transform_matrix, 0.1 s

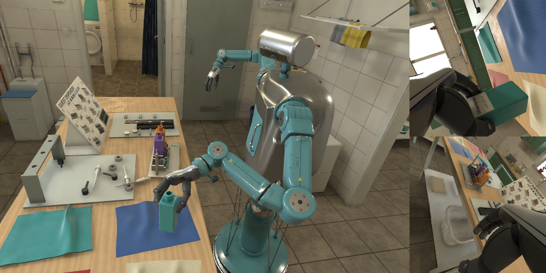R 325 -552 194, 0 0 -100, 61 79 0, 53, tips 15 13 124, 21 80 125, 4 81 126. L 452 495 178, 18 86 -47, -98 21 0, 40, tips 16 -18 124, 24 -73 126, 7 -73 125. Base. Camera 378 1046 740, -2 -87 -49, -100 -2 8
right matrix: -0.793 0.609 0.001 0.325 0.609 0.793 0.004 -0.552 0.002 0.003 -1.000 0.194; gripper: 0.053; thumb: 0.015 0.013 0.124; index: 0.021 0.080 0.125; middle: 0.004 0.081 0.126
left matrix: -0.097 -0.978 0.183 0.452 -0.459 0.207 0.864 0.495 -0.883 0.000 -0.469 0.178; gripper: 0.040; thumb: 0.016 -0.018 0.124; index: 0.024 -0.073 0.126; middle: 0.007 -0.073 0.125
base: 0.000 0.000 0.000

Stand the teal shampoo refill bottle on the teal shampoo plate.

right matrix: -0.793 0.609 0.002 0.325 0.609 0.793 0.004 -0.552 0.001 0.004 -1.000 0.194
left matrix: -0.097 -0.979 0.180 0.453 -0.457 0.204 0.865 0.494 -0.884 0.002 -0.468 0.178; gripper: 0.026; thumb: 0.017 -0.037 0.121; index: 0.023 -0.063 0.124; middle: 0.006 -0.064 0.122
base: -0.002 -0.032 0.127
